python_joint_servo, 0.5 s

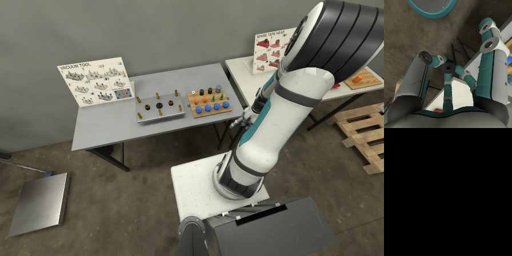R joints 43 18 134 0 28 -18, 332 -249 1050, 0 0 -100, 90 -43 0, 26, tips 0 -19 146, 89 -29 145, 13 18 145, -13 17 146, -100 -32 140. Torso joints 848. Base. Head -15 61. Camera 4 169 1776, 47 -13 -87, -26 -97 0
arm.servo_j([0.745, 0.309, 2.340, 0.003, 0.496, -0.306])
arm.gripper.move(0.026)
arm.move_thumb(0.000, -0.019, 0.146)
arm.move_index(0.089, -0.029, 0.145)
arm.move_middle(0.013, 0.018, 0.145)
arm.move_ring(-0.013, 0.017, 0.146)
arm.move_little(-0.100, -0.032, 0.140)
torso.move(0.848)
base.move(0.000, 0.000, 0.000)
head.move(-0.262, 1.063)

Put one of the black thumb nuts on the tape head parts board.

arm.servo_j([0.745, 0.309, 2.339, 0.003, 0.497, -0.306])
arm.gripper.move(0.011)
arm.move_thumb(-0.001, 0.000, 0.134)
arm.move_index(0.090, -0.029, 0.145)
arm.move_middle(0.004, 0.003, 0.136)
arm.move_ring(-0.002, 0.002, 0.136)
base.move(0.022, -0.127, -0.003)
